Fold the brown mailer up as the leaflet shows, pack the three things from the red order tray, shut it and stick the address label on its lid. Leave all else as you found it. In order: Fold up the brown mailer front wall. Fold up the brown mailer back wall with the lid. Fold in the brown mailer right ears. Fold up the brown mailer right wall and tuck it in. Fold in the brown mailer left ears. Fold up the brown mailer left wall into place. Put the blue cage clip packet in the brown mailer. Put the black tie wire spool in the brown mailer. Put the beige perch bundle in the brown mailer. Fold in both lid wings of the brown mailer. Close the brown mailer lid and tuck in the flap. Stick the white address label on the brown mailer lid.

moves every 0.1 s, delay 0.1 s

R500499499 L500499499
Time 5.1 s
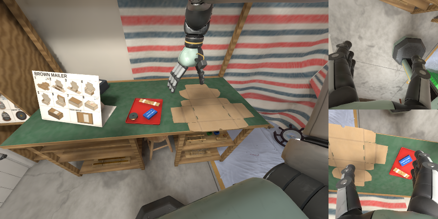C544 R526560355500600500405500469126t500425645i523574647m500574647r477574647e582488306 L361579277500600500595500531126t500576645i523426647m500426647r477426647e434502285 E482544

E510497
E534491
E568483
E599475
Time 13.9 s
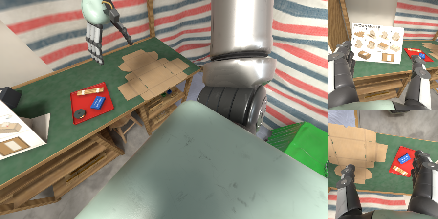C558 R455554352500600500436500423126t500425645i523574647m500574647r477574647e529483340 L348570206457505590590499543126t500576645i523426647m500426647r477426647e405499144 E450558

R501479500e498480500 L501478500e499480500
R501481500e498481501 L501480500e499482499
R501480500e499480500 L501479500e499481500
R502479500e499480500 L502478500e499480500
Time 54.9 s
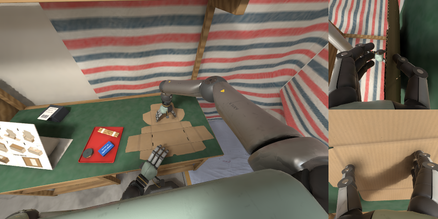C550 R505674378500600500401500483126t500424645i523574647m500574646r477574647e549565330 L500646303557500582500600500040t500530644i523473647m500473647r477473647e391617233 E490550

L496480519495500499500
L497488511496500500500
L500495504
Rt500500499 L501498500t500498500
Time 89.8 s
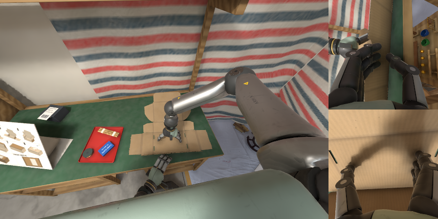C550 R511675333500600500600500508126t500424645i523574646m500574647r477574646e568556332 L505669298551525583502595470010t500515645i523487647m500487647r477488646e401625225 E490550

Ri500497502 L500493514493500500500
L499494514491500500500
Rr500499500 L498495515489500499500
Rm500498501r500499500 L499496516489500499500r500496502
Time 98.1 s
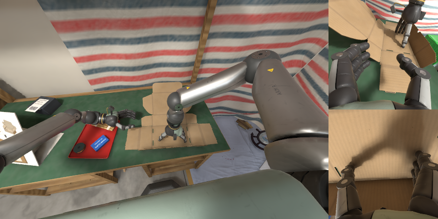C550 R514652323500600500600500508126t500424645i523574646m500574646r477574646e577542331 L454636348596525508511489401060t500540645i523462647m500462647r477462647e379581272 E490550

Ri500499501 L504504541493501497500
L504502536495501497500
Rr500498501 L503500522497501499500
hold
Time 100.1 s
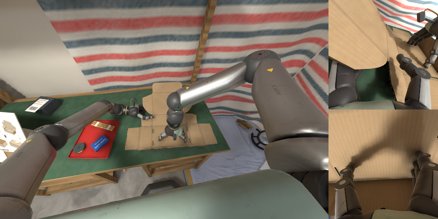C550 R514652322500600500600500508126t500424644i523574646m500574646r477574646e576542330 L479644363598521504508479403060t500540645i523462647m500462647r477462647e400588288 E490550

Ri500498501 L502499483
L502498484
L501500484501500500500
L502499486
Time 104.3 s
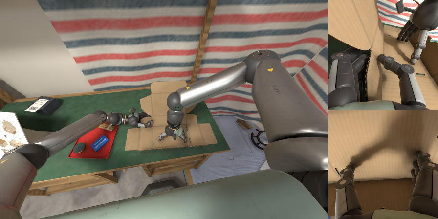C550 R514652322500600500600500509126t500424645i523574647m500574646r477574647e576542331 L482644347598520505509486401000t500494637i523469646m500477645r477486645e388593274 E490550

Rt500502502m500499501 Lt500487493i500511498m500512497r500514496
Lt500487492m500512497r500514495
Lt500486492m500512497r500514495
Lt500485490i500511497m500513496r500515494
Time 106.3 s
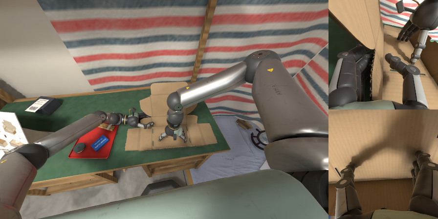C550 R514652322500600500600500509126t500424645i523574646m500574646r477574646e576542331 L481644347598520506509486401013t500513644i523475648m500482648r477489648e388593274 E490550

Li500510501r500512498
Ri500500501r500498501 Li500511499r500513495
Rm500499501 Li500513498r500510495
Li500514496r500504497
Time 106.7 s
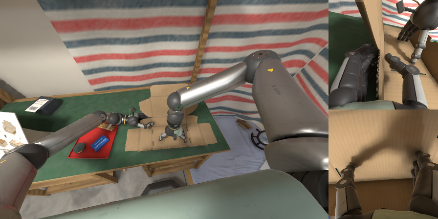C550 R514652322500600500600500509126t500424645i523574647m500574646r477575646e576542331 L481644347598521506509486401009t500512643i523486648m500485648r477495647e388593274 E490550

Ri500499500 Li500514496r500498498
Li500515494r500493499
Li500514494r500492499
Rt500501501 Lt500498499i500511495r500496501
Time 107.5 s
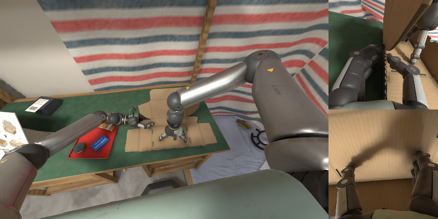C550 R514652322500600500600500509126t500424645i523574646m500574647r477574646e576542331 L482644347598520506509486401009t500513644i523493646m500486648r477491647e388593275 E490550

L500499499r500505500
Lm500506500
Lt500496499i500504499m500502499r500502499
Lt500484493i500510496m500507496r500506496
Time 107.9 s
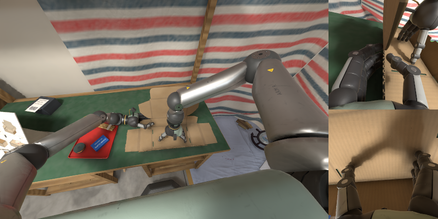C550 R514652322500600500600500509126t500424645i523574646m500574646r477574646e576542331 L481644347598520506509486401004t500515644i523491647m500493647r477495647e388593274 E490550

Lt500474486i500516492m500513492r500511493
Lt500475485i500517491m500514492r500512493
Lt500476486i500518491m500514493r500512494
Rr500497501
hold
R501501500t500502500r500497502
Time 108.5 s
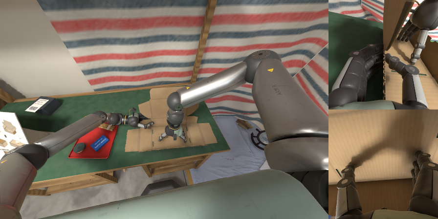C550 R514652322500600500600500509126t500424645i523574646m500574647r477574646e576542331 L482644347598520506509486401000t500510642i523493646m500495645r477497645e388593274 E490550

R501489500
R501476500
R500466499t500499500i500501500r500500499
R500464498r500502499e505474495
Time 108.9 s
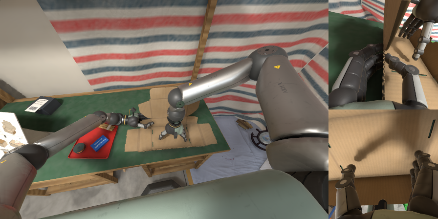C550 R514643322500600500600500508126t500426645i523574647m500574647r477571648e579537329 L481644347598520506509486401000t500510642i523493646m500495645r477497644e388593274 E490550

R500464498m500501500
R501466499500502500500r500502499
R508475499499512501500i500499500
R513486499499524502500
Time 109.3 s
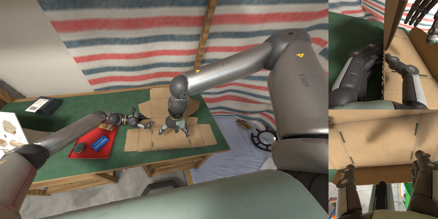C550 R515630322499600500600501501126t500424645i523574647m500575647r477574647e583528327 L482644347598520506509486401000t500510642i523493646m500495645r477497644e388593274 E490550

R516491499499530502500m500499500
R516492500499531503500
R516492499498531503500
R516492499498531503500e525500489
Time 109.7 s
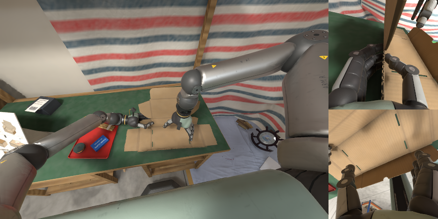C550 R521627322495600500592504462126t500424645i523574647m500574647r477574647e591529324 L481644347598520506509486401000t500510642i523493646m500495645r477497644e388593274 E490550

R516493499497531505500
R516494500496531507500
R518495500495531508500
R518495501494530509500
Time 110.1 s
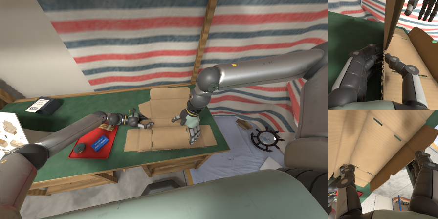C550 R529624322485599498559508420126t500424645i523574647m500574647r477574647e610532314 L481645347598520506509486401000t500510642i523493646m500495645r477497644e388593274 E490550

R517495500493530509500 L500500498502500500500
R516496500492530508500 L500500498503500501500
R516497501491530508500 L500499498503501501500
R516498501490529509500e527511469 L500499497504501500500
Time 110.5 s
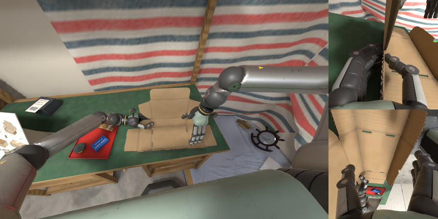C550 R536622323471596497516502401126t500424645i523574647m500574647r477574647e625539302 L481645347598521506508489401000t500510642i523493646m500495645r477497644e388593274 E490550

R516499501489528508500 L500499497504500500500
R515499502488529508500 L499499497504500500500
R515500501487528508500 L499499498504500500500
R517501501486527508500 L500499498504500500500
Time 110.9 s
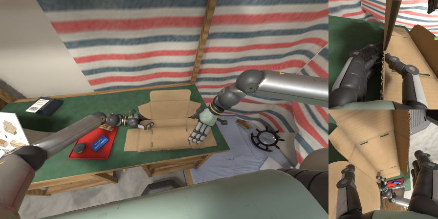C550 R542622324458590495475483405126t500424645i523574647m500574647r477574647e635544289 L481645346598521507509494401000t500510642i523493646m500495645r477497644e386593273 E490550

R518500502485527508500 L500499498504500501500
R518500502484527508500 L500499498
R519501503483526507500 L500499498502500500500i500519491r500510496
R518502502483525507500
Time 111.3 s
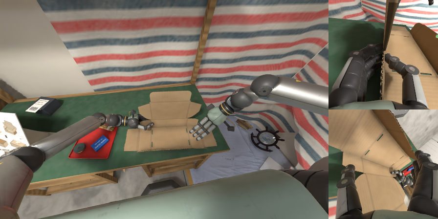C550 R550623325445584494444458429126t500424645i523574647m500574647r477574647e640548277 L481645346597521508509498400000t500510642i523493646m500495645r477497645e386593272 E490550

R518503502481525507500 L499500499
R517503502480525507500
R517503503480524507500
R516503502479523507500
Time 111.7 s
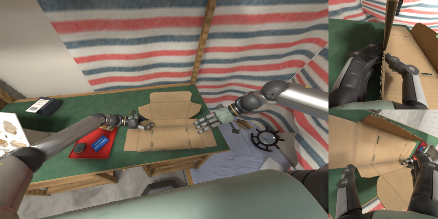C550 R557624327435575493430436469126t500424645i523574647m500574647r477574647e643550269 L481645346597521508509498400000t500510643i523493647m500495645r477497645e386593272 E490550

R516503502478522507500
R515504503478521507500
R513504503477521507500
R512505503476520507500
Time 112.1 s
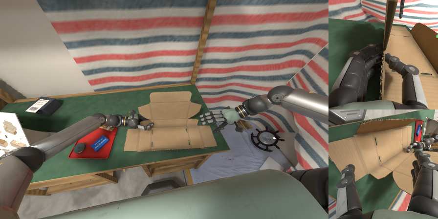C550 R564626329424565492435426517126t500424645i523574647m500574647r477574647e644551266 L481645346597521508509498400000t500510643i523493647m500495645r477497645e386593272 E490550

R512506504475519507500
R511507504475518506500
R510510504474517506500
R510514504473516506500
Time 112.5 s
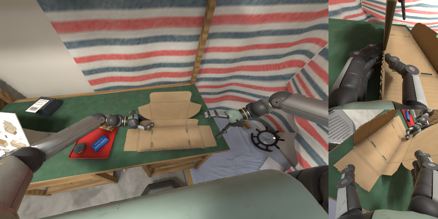C550 R569629331416554491452436560126t500424645i523574647m500574647r477574647e643552268 L481645346597521508509498400000t500510643i523493647m500495645r477497645e386593272 E490550

R508515504473515506500
R505515502473515506500 Li500519490m500513494r500511494
R501515500472514507500
R499516499471513507500
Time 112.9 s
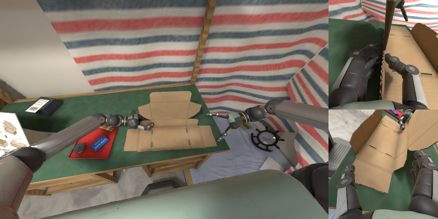C550 R571636332410541490474465590126t500424645i523574646m500574647r477574647e641554274 L481645346597521508509498400000t500510643i523493647m500495646r477497645e386593272 E490550

R498516500470512506500
R498515500472511505500e494509514
R498509499483507503500
hold
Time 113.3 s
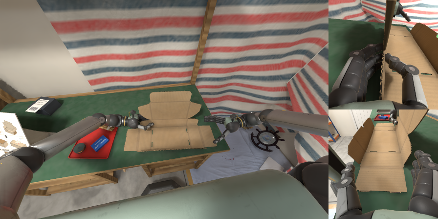C550 R571642332405531489489500599126t500424645i523574646m500574647r477574647e639558279 L481645346597521508509498400000t500510643i523493647m500495646r477498645e385593272 E490550

hold
R500499499500500500500
hold
hold
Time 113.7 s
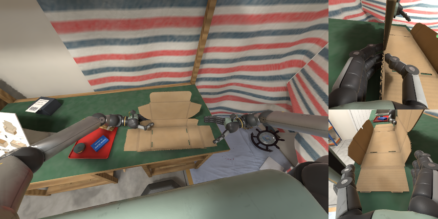C550 R571642332405531489489500599126t500424645i523574646m500574647r477574647e639558279 L481645346597521508509498400000t500510643i523493647m500495646r477497645e386593272 E490550

hold
hold
Lt500477487i500520489
R498498500
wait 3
Rt500498499i500502499m500502499r500502499
Rt500491495i500509496m500509496r500509496
Rt500482487i500519489m500519489r500519489
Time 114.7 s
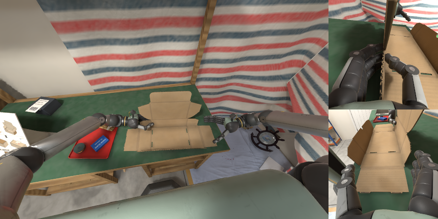C550 R570642333405531489489500599126t500424645i523575646m500575646r477575646e639558279 L481645346597521508509498400000t500510643i523493646m500495646r477497645e386593272 E490550

Rt500477483i500524485m500524485r500524485
Rt500480484i500521486m500520486r500520486
hold
Rt500493493
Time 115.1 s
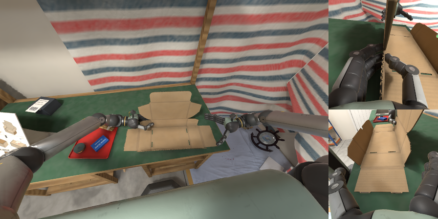C550 R570642333405531489489500599126t500403630i523600631m500599632r477599631e639558279 L481645346597521508509498400000t500510643i523493646m500495646r477498645e386593272 E490550

hold
Ri500500499
R496500497500501500500m500501499
R490503493500502500500
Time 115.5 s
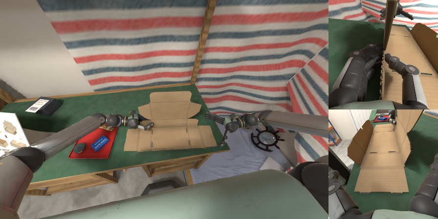C550 R570642332405531490489500599126t500398625i523602629m500602629r477602629e639558278 L481645346597521508509498400000t500510643i523493646m500495646r477498645e386593272 E490550

R486504491
R485505492500502500500
R485504493
R485504492500502500500
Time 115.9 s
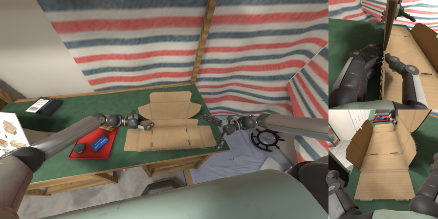C550 R565644330405530492492501600126t500398625i523601630m500602629r477602629e640559277 L481645346597521508509498400000t500510643i523493646m500495646r477497645e386593272 E490550

R485503493501502500500
R485503495
R484503498
R484503499
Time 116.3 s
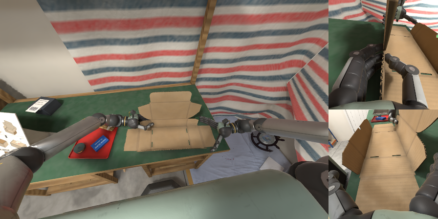C550 R558646328405530494494500600126t500398625i523601630m500602629r477602629e639560278 L481645346597521508509498400000t500510643i523493646m500495646r477497645e386593272 E490550

R484503499
R484502498
R488501498
R494500499
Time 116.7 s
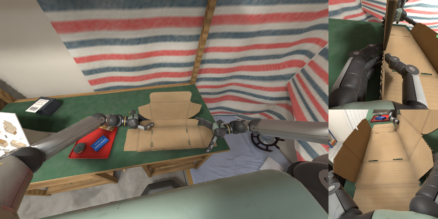C550 R552648327405530494494500600126t500398625i523601630m500602629r477602629e638561280 L481645346597521508509498400000t500510643i523493646m500495646r477497645e386593272 E490550

hold
hold
Rt500499500m500501499
R498499499i500496503m500496503r500496503
Ri500492505m500492505r500492505
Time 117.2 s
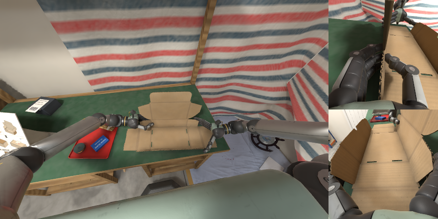C550 R551648327405530494494500600126t500397624i523600630m500601629r477601629e638562280 L481645346597521508509498400000t500510643i523493646m500495646r477497645e386593272 E490550

R497499499i500489507m500499500r500489506
Ri500488508m500502498r500489507
R498499499i500503498r500489507
R498499499r500489508
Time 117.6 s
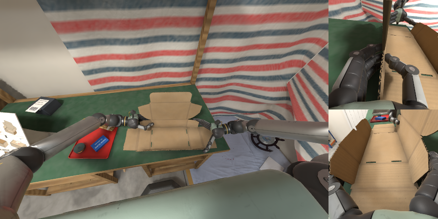C550 R551648327405530494494500600126t500396624i523591636m500598632r477588638e638562280 L481645346597521508509498400000t500510643i523494646m500495646r477497645e386593272 E490550

Rm500503498r500488508
R498499499t500502501i500502499m500500501r500495503
R498499499t500510507i500495503m500494504r500497501
R498499499t500519513i500489507m500488508r500492502
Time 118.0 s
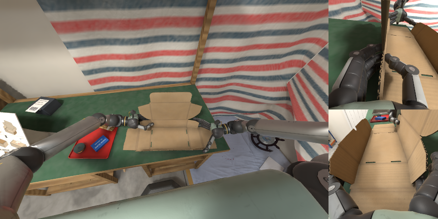C550 R550648327405530494494500600126t500399626i523596633m500598632r477580643e638562281 L481645346597521508509498400000t500510643i523494646m500495646r477497645e386593272 E490550

R498499499t500520513i500488507m500488507r500489503
R497499499t500511507i500493504m500494504r500492503 Li500521488m500512494
Rt500508506i500491505m500490505r500489505
R497500499t500506504i500492504m500491504r500490505
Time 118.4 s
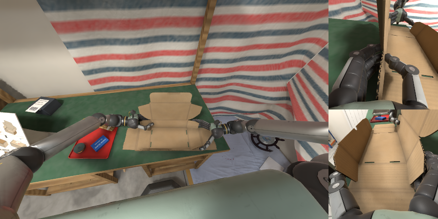C550 R549648327405530494493500600126t500413636i523584640m500586639r477571646e638562281 L481645346597521508509498400000t500510643i523494646m500495646r477497645e386593272 E490550

R497500499t500506504i500492503r500490504
R496499499t500508505i500493503m500494503r500491503
R496498499t500507504m500495502r500492502
R496499499t500511506i500493504m500492504r500489502
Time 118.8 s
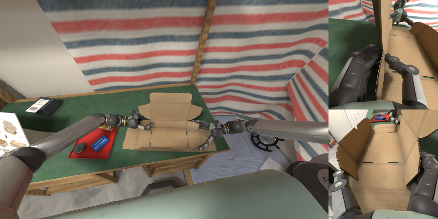C550 R548648327405530494494500600126t500418640i523575644m500577643r477564650e638562281 L481645346597521508509498400000t500510643i523494646m500495646r477497645e386593272 E490550

R495499500t500515507i500490505m500489505r500486500
R494499500t500516507i500489505m500489505r500486500
R493499499t500521508i500484504m500485505r500483499
R493498499t500518506i500487502m500487503r500487499
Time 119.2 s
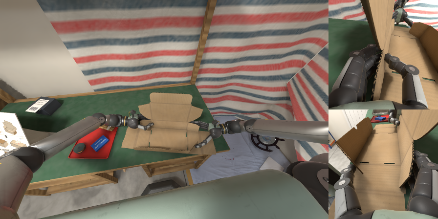C550 R546648327405531494494500600115t500432647i523563649m500564649r477550650e637562282 L481645346597522508509498400000t500510642i523494646m500495646r477497645e386593272 E490550

R494498499t500515504r500491499
Rt500508500i500497499m500496499r500498499
Rt500503498i500500498m500500498r500501499
Rt500504498i500499498m500500498r500501498
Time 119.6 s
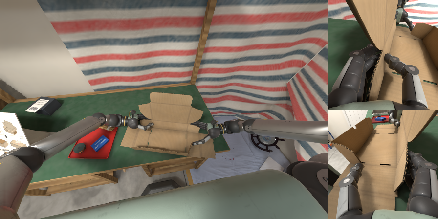C550 R545647327405530494494500600093t500444649i523555649m500555649r477543648e637563282 L481645346597522508509498400000t500510642i523494646m500495646r477497645e386593272 E490550

Rt500507498i500496499m500497499r500497499
Rt500511498i500493499m500493499r500494499
Rt500510498i500493499m500493499r500493499
Rt500507498i500493499m500493499r500493499
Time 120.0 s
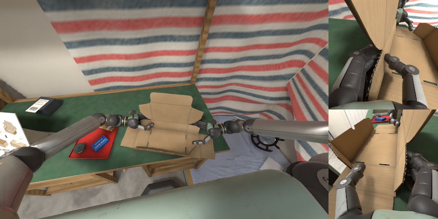C550 R545647327405530494494500600079t500453647i523550647m500550648r477539647e637563282 L481645346597522508509498400000t500510642i523494646m500495646r477497645e386593272 E490550

Rt500507498i500492499m500493499r500492499
Rt500508498i500491499m500492499r500492499
Rt500510498i500490499m500491499r500491499
Rt500497499i500499500m500499500r500510501
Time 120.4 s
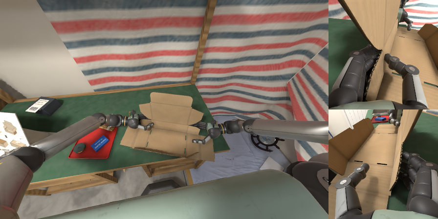C550 R545647327405530494494500600061t500462645i523541646m500541647r477530646e637563282 L481645345597522508509498400000t500510642i523494646m500495646r477497645e386593272 E490550

Rt500494500m500502500r500513501
Ri500504501 Lt500478488
Ri500502500
R500499499501502500500
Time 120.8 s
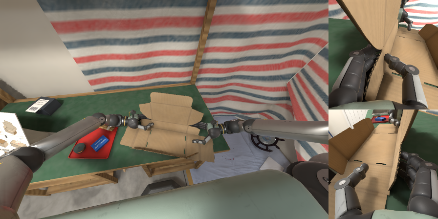C550 R545647327405530494494500600068t500457645i523543647m500542647r477542647e637563282 L481645346597522508509498400000t500510642i523494646m500495646r477497645e386593272 E490550

R500499497504505499500t500495500i500503500m500504500r500504500
R500500496506508499500t500492500i500507500m500508500r500508500
R501500495507509499500t500489500i500510500m500510500r500510500
R501499495507510499500t500488500i500511500m500511500r500511500
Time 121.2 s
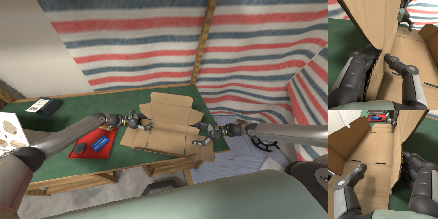C550 R545648326405531506503493600081t500450645i523549647m500549647r477549647e639561277 L481645346597522508509498400000t500510642i523494646m500495646r477497645e386593272 E490550

R501499495507510498500t500490500i500509500m500509500r500509500
R500500495507509498500
R500500495507509499500
R500500494507510499500
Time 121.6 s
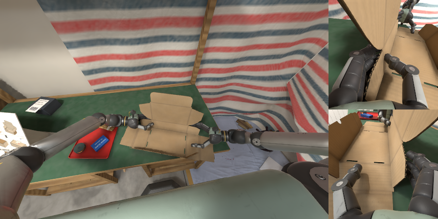C550 R546648325408532522517482597098t500441645i523557647m500557647r477557647e641560272 L481645346597522508509498400000t500510642i523494646m500495646r477497645e386593272 E490550

R500499495507509499500
R500499496506508499500
R499502497
R499504498501501500500
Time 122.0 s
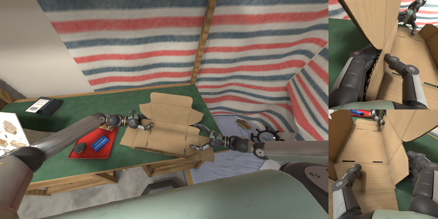C550 R546648324411531535527474593099t500440645i523558647m500558647r477558647e642560270 L481645346597522508509498400000t500510642i523494646m500495646r477497645e386593272 E490550

R499505499
R499504499
hold
hold
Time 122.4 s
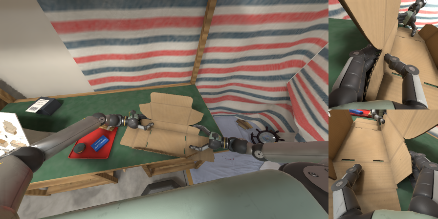C550 R546650324411531535527475593099t500441645i523558647m500558647r477558647e642561271 L481645346597522508509498400000t500510642i523494646m500495646r477497645e386593272 E490550

Ri500487501m500487501
Ri500481501m500481501
Rm500484502
Ri500483501m500487502
Ri500484500m500488501
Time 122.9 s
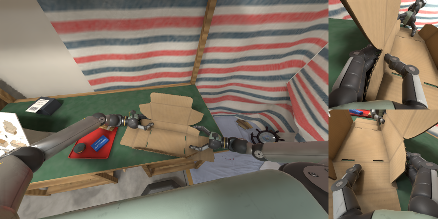C550 R546650324411531535527475593083t500440645i523545648m500541648r477558647e642562271 L481645346597522508509498400000t500510642i523494646m500495646r477497645e386593272 E490550

Ri500484500m500487501
Ri500484499m500486500
Ri500485499m500487499
Ri500485499m500486499
